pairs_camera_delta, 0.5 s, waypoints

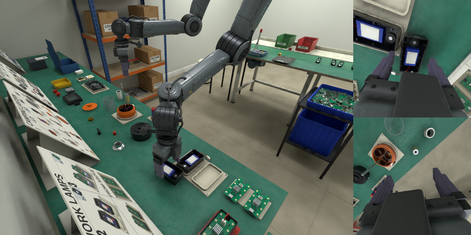R -270 -254 998, 0 82 57, -18 -56 81, 94. L -30 172 669, 0 82 58, -61 46 -64, 80. Base. Camera 575, 0 -82 -57

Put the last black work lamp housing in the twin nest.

R: position x=+0 y=+0 z=+0 | L: position x=+0 y=+13 z=+9 rotation rx=-0.1 ry=-0.1 rz=+0.1 grip=-28 | base forward=+0 left=+0 turn_left=+0.0
